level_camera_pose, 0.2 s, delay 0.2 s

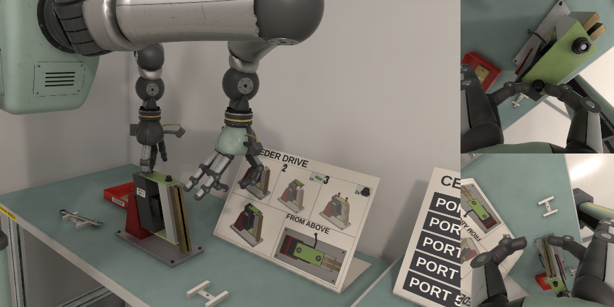R 27 335 869, 0 100 0, -86 0 -50, 30, tips 0 -25 129, 23 99 132, 0 23 131, -23 102 129. L -204 388 1113, 0 100 0, -5 0 -100, 22, tips 0 20 129, 23 -100 131, 0 -19 131, -23 -102 130. Base. Camera 598, 2 28 96, 100 -6 0
R507584467500600500414500450030t500500500i500500500m500500500r500500500 L449597528500600500495500400022t500500500i500500500m500500500r500500500 B500500500

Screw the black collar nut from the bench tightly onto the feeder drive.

Ri500504496 L449597528500600500571500429022i500497497
